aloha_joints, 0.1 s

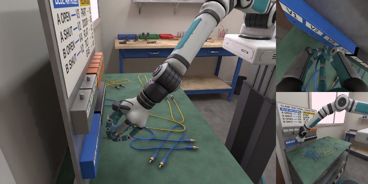R joints -42 70 60 122 -27 13, 724 477 133, 64 7 -76, -14 -97 -20, 10, tips 0 -12 147, 12 -4 147, 8 10 146, -6 12 147, -12 -7 147. Torso joints 849. Base. Camera 641 941 520, 1 -90 -45, -100 -1 1
[-0.740, 1.224, 1.053, 2.127, -0.471, 0.221, 0.06, 0.000, -0.012, 0.147, 0.012, -0.004, 0.147, 0.008, 0.010, 0.146, -0.006, 0.012, 0.147, -0.012, -0.007, 0.147, 0.849, 0.000, 0.000, 0.000]

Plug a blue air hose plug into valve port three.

[-0.736, 1.245, 1.006, 2.171, -0.489, 0.175, 0.10, 0.000, -0.012, 0.146, 0.012, -0.004, 0.146, 0.007, 0.010, 0.146, -0.011, -0.026, 0.124, 0.011, 0.027, 0.119, 0.850, 0.000, 0.000, 0.000]
